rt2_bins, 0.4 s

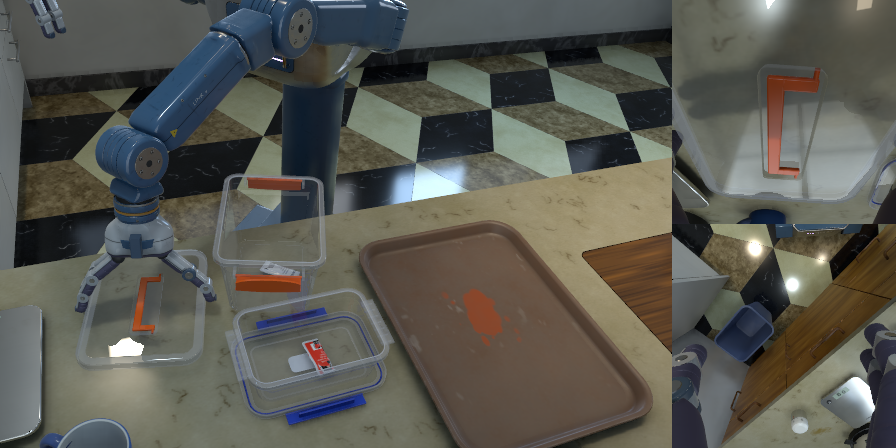R 548 -225 316, 0 0 -100, 0 100 0, 126, tips 0 -75 146, 12 74 147, -12 74 147. L 746 140 29, 21 11 -97, -54 84 -2, 126, tips 0 95 132, 12 -90 136, -12 -89 137. Camera 1188 601 723, -71 -27 -65, -42 90 8

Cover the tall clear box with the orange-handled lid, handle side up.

0 128 128 128 128 128 128 0 128 128 128 128 128 128 128 128 128 128 127 134 128 128 128 0 128 126 129 128 129 129 128 129 129
